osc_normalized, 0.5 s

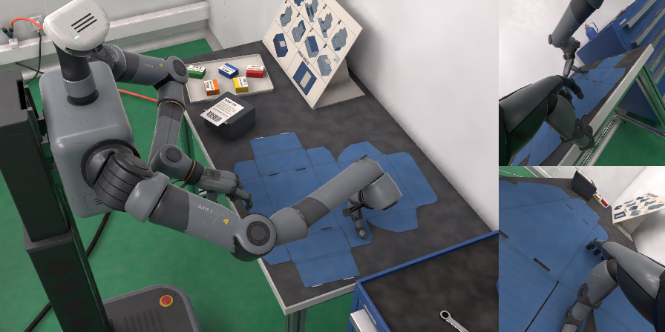R 644 -194 -1, 0 1 -100, 1 100 1, 96, tips 17 -37 106, 32 130 106, 6 131 107, -21 131 104. L 357 -93 39, 34 -16 -93, -84 40 -37, 37, tips 17 -10 115, 27 -83 116, 6 -44 75, -13 -40 67. Base. Camera 49 -1138 1271, 23 67 -70, 94 -34 -2

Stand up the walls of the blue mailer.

[-0.120, -0.116, 0.002, -0.005, -0.001, -0.084, -1.00, 0.000, 0.000, 0.000, 0.000, 0.000, 0.000, 0.000, -0.007, 0.000, 0.000, 0.000, 0.000, 0.000, 0.000, 0.000, 0.000, 0.000, 0.000, 0.23, 0.000, 0.000, 0.000, 0.000, 0.000, 0.000, 0.000, 0.000, 0.000, 0.000, 0.000, 0.000, 0.000, 0.000, 0.000]
